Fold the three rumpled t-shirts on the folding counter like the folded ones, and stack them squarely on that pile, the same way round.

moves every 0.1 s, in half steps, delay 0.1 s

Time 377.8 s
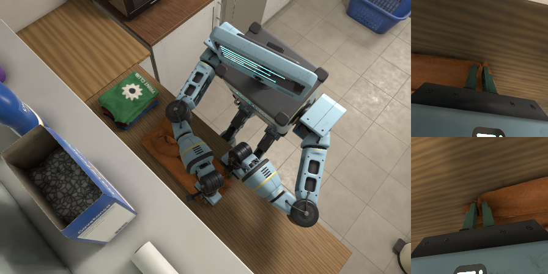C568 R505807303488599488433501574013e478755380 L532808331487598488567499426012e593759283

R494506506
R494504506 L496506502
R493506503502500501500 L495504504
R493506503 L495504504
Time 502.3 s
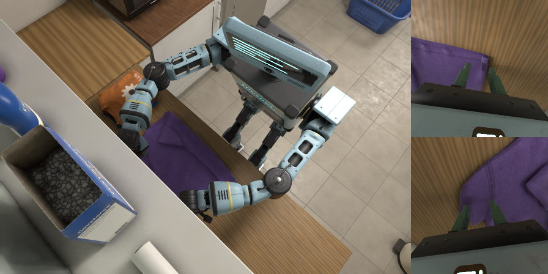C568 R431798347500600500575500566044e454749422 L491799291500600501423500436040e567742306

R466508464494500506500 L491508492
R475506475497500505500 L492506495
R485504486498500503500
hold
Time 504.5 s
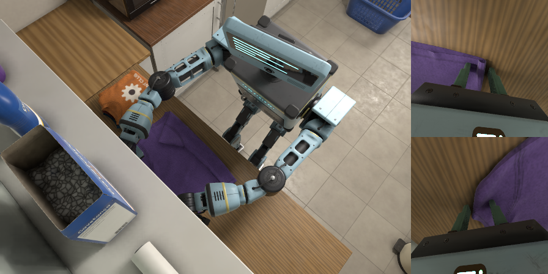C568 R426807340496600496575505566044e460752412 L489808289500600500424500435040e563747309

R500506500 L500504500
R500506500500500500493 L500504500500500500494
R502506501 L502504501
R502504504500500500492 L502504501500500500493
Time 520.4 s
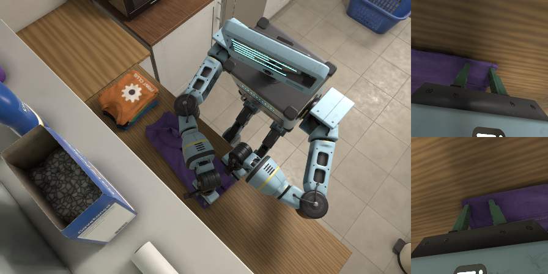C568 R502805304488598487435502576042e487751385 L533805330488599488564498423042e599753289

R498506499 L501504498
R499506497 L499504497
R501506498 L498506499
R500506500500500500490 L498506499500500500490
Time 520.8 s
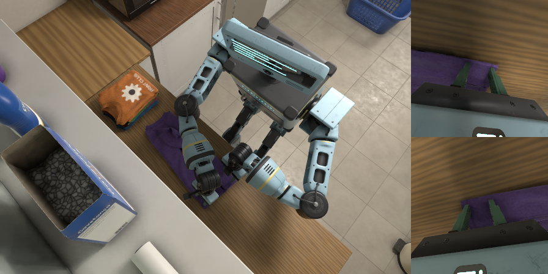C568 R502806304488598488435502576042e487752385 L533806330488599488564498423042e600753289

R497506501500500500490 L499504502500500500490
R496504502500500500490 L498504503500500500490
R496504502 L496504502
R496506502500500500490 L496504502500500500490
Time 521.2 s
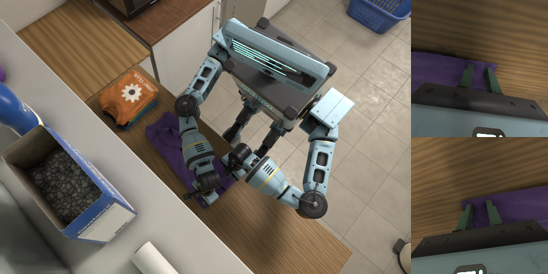C568 R502807304488598487435502576031e487753385 L532807330488599488563498423028e599754289

R496506502 L496504502500500500490
R498506503500500500490 L496504502500500500495
R497506505501500498490 L496504502
R497506505501500498496 L498504503500500500493
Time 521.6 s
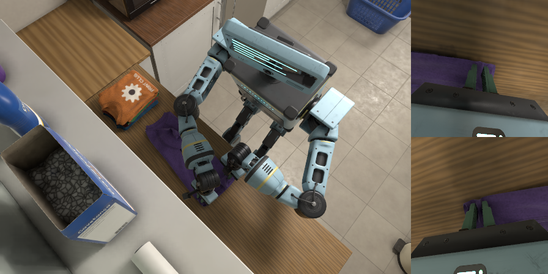C568 R501807305488598487435502576012e486753386 L531808331488599488563498423013e598754290

R495506504 L498504503500500500494
R496506502 L498506503
R495506504 L497504505
R495506504 L497504505
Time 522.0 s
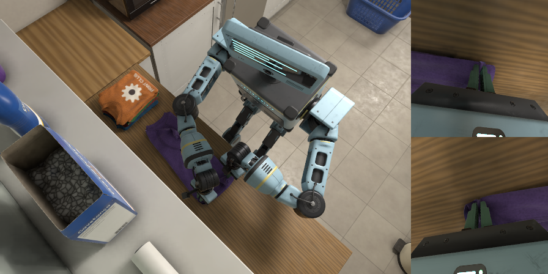C568 R501807305488599487435502576007e485753386 L531808331488598487564498423006e598754290

R495506504 L496506502
hold
hold
hold
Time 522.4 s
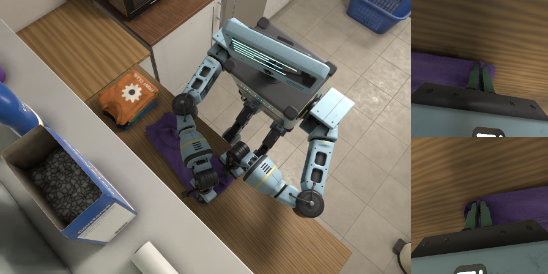C568 R500807306488599487435502576007e484753387 L530808332488598487564498423006e597754290

hold
R498494503 L498494503
R494482506500500500500 L496480507498500499500
R492464509497500498500 L492464509497502498500
R490452513497502498500 L488452511497502498500
R486448515497502498500 L486448515497500498500
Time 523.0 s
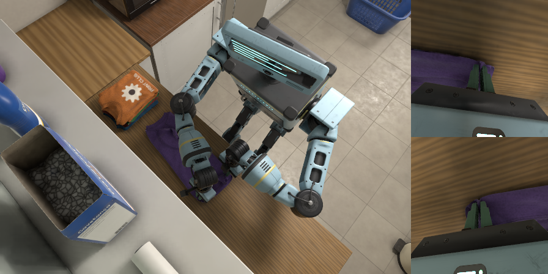C568 R499803307489598487435503576007e482752388 L530804333489598486563496423006e594752291

R485452517497500498500 L485452517496500495500
R483454520498500496500 L484454518
R484456523498500496500 L482456522497500498500e464464516
R481458523498500496500 L481456523497500498500e462450519
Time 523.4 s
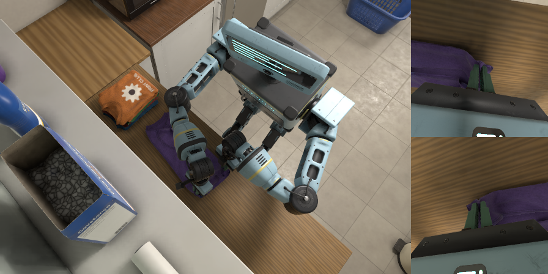C568 R496793311491598484436506576007e476747392 L526793336491598484563493422006e587746293

R479458527497500498500 L477458526496500495500e460444522
R475460529497500498500 L475460529
R475462529498500496500 L475462532497500498500e463450529
R478470524498500496500 L480470525497500498500e471446527
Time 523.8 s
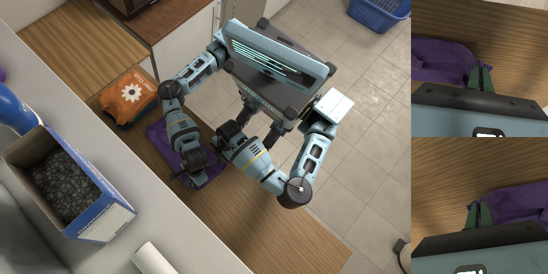C568 R491783316493598482436510576007e470744398 L521784342493598482563490423006e579736297

R485478517 L484478518
R492492509 L494492510
L498496503
hold
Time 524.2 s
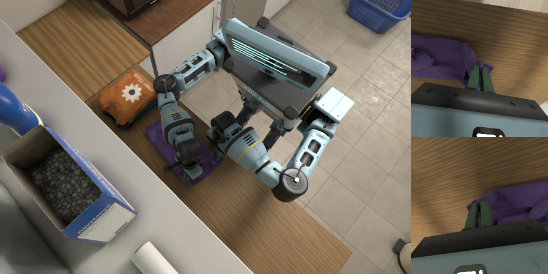C568 R488779320494598480436512576007e466742402 L518779346495598480562488423006e574729301

hold
hold
hold
B500497500
B500492500
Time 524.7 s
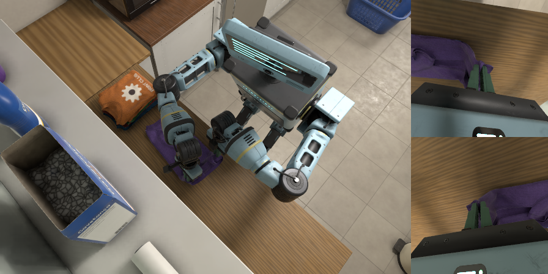C568 R488779320494598481436511576007e466742402 L518779346494598480562488423006e574729301

B499486500
R496500502498500499500 B498480500
B498475499
B498471499
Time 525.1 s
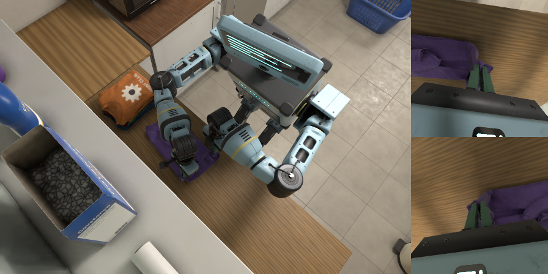C568 R483779325495598480436512576007e462742406 L513779351494598480562488423006e571729305

B498468500
B497466500
B497465499
B497464499
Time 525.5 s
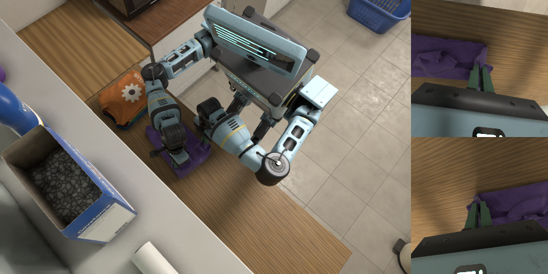C568 R473779336495598480436512576007e453742416 L504779362494598480562488423006e561729315

B497465500
R500500500 B497466500
B498469499
B498472499
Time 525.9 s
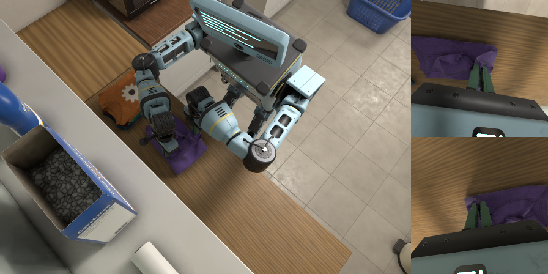C568 R463779347495598480436512576007e443742428 L494779373494598480562488423006e551729327

B498476500
B499482500
B499487500
B499493500
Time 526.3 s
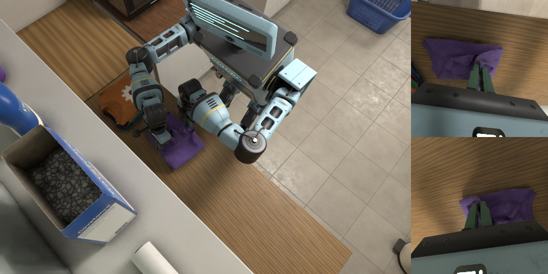C568 R457779355495598480436512576007e436742436 L487779380494598480562488423006e544729335

hold
hold
hold
hold
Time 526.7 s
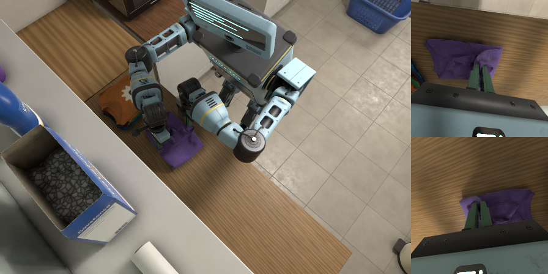C568 R456779355495598480436512576007e435742437 L487779381494598480562488423006e543729336

hold
hold
hold
R495500508498500499500 L493500507498500499500
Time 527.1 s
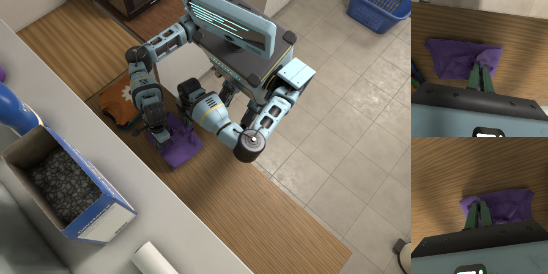C568 R456779355495598480436512576007e435742437 L487779381494598480562488423006e543729336

R487502518497500498500 L487500518497500498500
R478504528496500495500 L478502528495500497500
R474506534496498495500 L473506533494498494500
R473510535494498494500 L472508534494498494500e460482541
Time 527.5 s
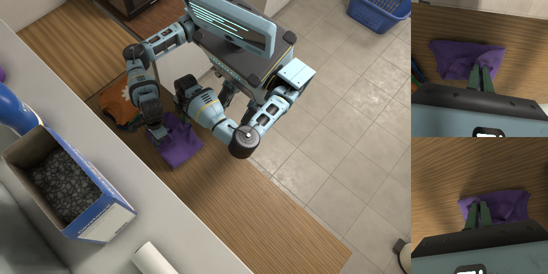C568 R453779360497597478437515576007e432744442 L483779385496597478562485423006e538728339

R477512533494498494500 L475510532493500496500e465470542
R477518530493500496500e475520544 L477516530493500496500
R478530531496500495500 L478528528496500495500
R478522524493500496500 L474524526495500497500
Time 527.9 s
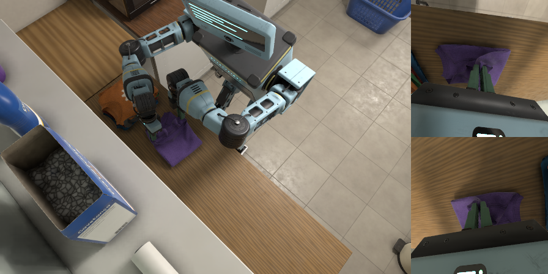C568 R448783367500596473437521574007e425749451 L478782392501596473562478424006e530725348

R482546524496500495500 L481542523496500495490
R481540519496500495500 L483540520495500497500
R482540517496500495500 L487540518495500497500
R486542515495500497500 L489542514493500496500
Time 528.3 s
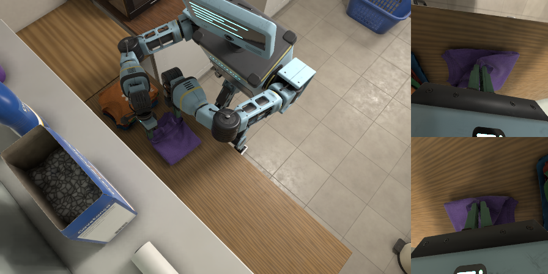C568 R443791371504595470437526574007e422753460 L473790397504595470561474425005e523728356

R490542513493500496500 L490542513495500497500
R495536508 L492536509495500497500
R497526505497500498500 L495526504
R499512502 L499512502
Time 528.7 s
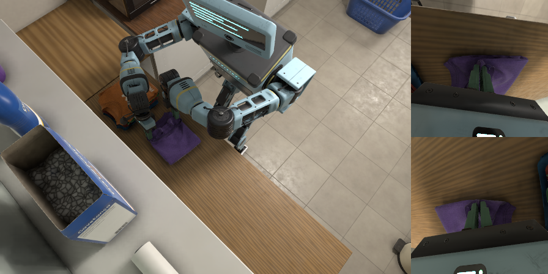C568 R441799373506594467438530573007e421759466 L471799399506594466560469426005e519733361

L500504500
hold
R500500500
R500500500500500500505 L500500500501500498515
R500498500 L500498500501500498505
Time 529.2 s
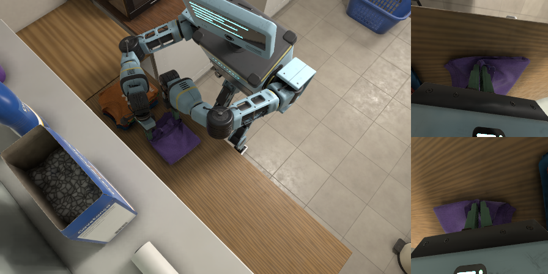C568 R441800374507594466438531572007e421760467 L471800399506594466560469426005e518734361

R499496502500500500510 L499498502498500499512
L499496502
R496496502500500500519 L498496503500500500509
R496496502 L498496503
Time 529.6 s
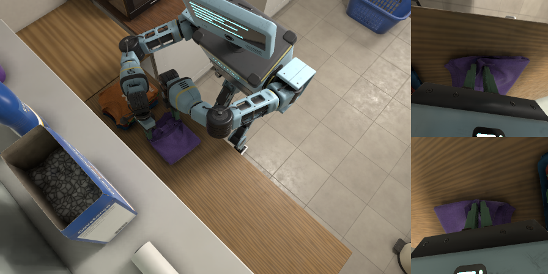C568 R441799374507594466438531572007e421760467 L471799399507594466560469426024e518734362

R496496502500500500524 L498496503500500500508
R499496502
R499496502 L499496502
R499498502
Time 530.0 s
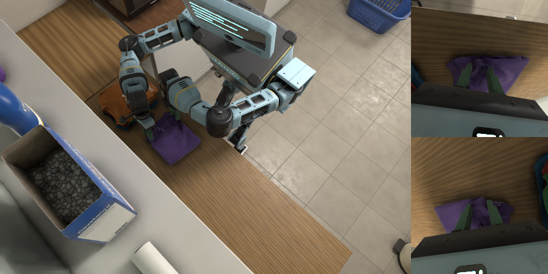C568 R441798374507594466438531572034e420759467 L471798400507594466560469426034e518733362

hold
hold
hold
R500490500502500501500 L497490501502500501504
R499478502505500503503 L496480502505500503500
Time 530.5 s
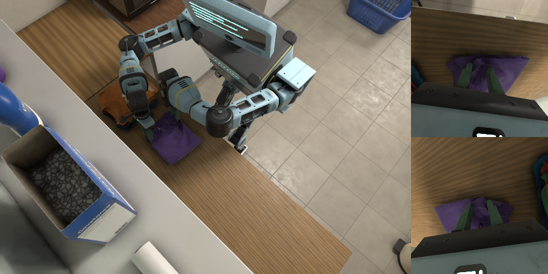C568 R440798375507594466438531572034e420759468 L470798400507594466560469426035e518733362

R499466502507500504500 L496470502506500506500
R501462498508502505503 L500464500507502507503
R508462491509502508500 L506462490509500508500e523476470
R515466483511500509500 L513466482511500509500
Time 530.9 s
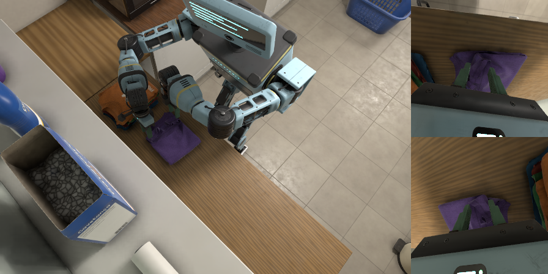C568 R440791374503596471438525574040e421755464 L470791400502596471561475425041e519731360

R518474478509500508500 L517474480507500507500
R517484480507500504500 L516482482505500503500
L509490489503500502500
R501498498500500500505 L502496497502500501504
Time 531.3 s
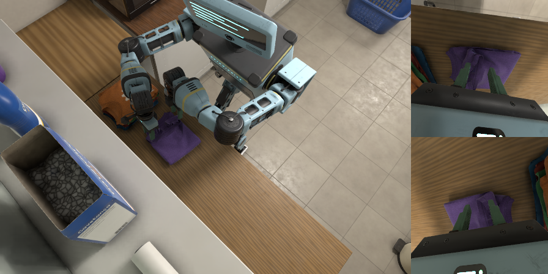C568 R444786370498597477437517575040e423750456 L473786396498597476562482424041e525727353

L499500502
R500500500500500500497
hold
hold
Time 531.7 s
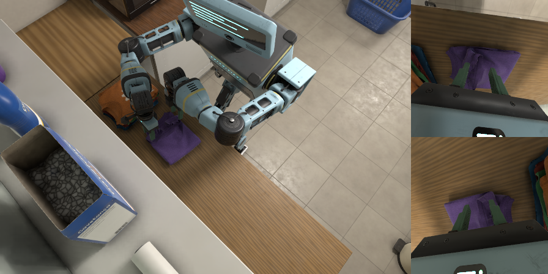C568 R444786371498597477437517576042e424750456 L473786396498597476562483423045e526727352

hold
R506502494502500504495 L506504494503500502493
R515508488506500506486 L511510486506500506483
R523516481511498509500 L518518476511500509500
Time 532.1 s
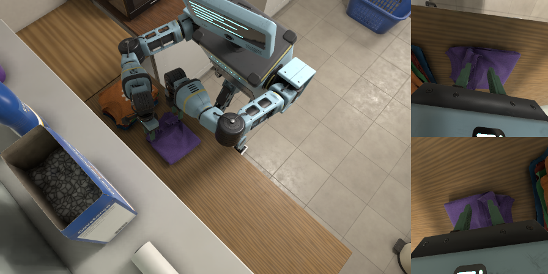C568 R445786370497597478436515576030e424749455 L474786396497597477562484423031e527728351

R524522480513498513490 L520524472514500511490
R522524480515500514500 L520528472516500512500
R521528482515500514492 L518530476518500513492
R517532484517500515500 L516534482518498513500
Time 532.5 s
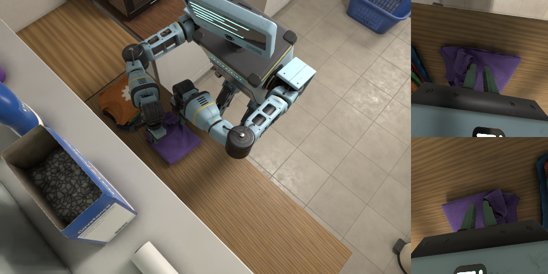C568 R450791366488599488435502576011e429749446 L478792390488598488563498422011e535732341

R514536485517500515490 L514536485515498514491
R509538489516500512500 L511538490515500514500e543532468
R503538495514500511500e523502470 L505538496516500512500
R491532511511500509500 L491530511512500507500
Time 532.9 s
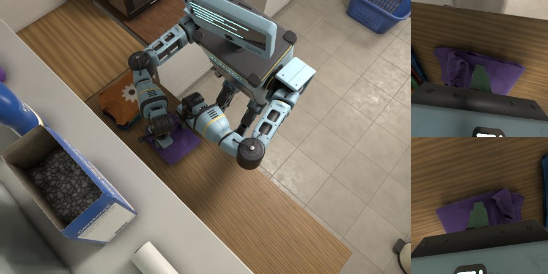C568 R452799363478598499436486575000e436749436 L481800387477597499563514423000e546740333

R479520527 L477520526
R468508537 L468508537501500503500
R467502538500500500500 L469502539
R471498536 L471498536
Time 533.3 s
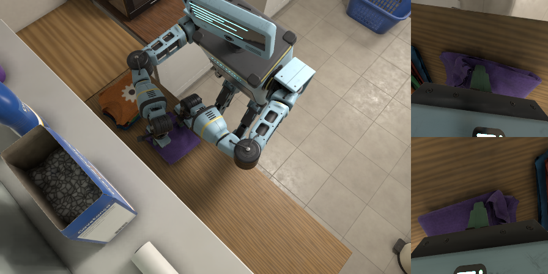C568 R447802369475597502436482575000e435750438 L476803393474597503562519424000e544745334

R473498535 L471498536e459494531
R469500539498500499500 L466498540498500499500
R465502542 L465498542497500498500
R466502540498500496500 L467500541498500496500
